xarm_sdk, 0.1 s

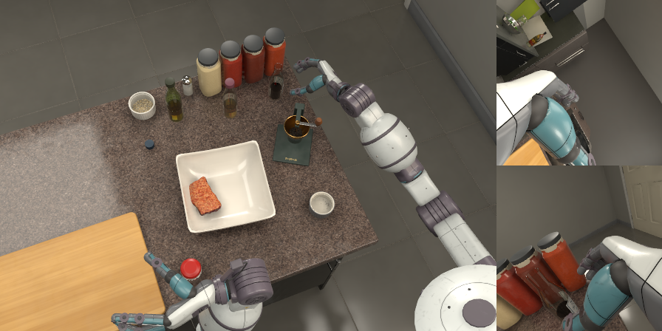R 1037 -65 112, 43 70 -57, 85 -52 0, 80, tips 22 8 154, 30 109 154, 6 109 154. L 446 603 467, 69 73 4, 73 -69 0, 119, tips 21 13 152, 30 -130 154, 6 -130 154. Camera 123 493 1618, 40 -17 -90, -36 -93 2
right.set_servo_cartesian([1036.7, -65.2, 112.3, 179.5, -55.5, 58.8])
right.set_gripper_position(573)
right.move_thumb(21.6, 8.1, 153.6)
right.move_index(29.8, 108.5, 154.5)
right.move_middle(5.9, 109.0, 154.5)
left.set_servo_cartesian([446.5, 603.4, 466.9, -1.2, -88.0, -132.3])
left.set_gripper_position(850)
left.move_thumb(21.3, 13.5, 151.9)
left.move_index(29.9, -129.5, 153.6)
left.move_middle(5.8, -130.1, 154.5)

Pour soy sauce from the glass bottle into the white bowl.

right.set_servo_cartesian([1049.0, -41.7, 93.3, 179.2, -55.5, 58.8])
right.set_gripper_position(547)
right.move_thumb(21.6, 9.6, 153.6)
right.move_index(29.8, 106.3, 154.5)
right.move_middle(5.9, 106.6, 154.5)
left.set_servo_cartesian([446.3, 603.3, 467.1, -1.4, -87.9, -132.0])
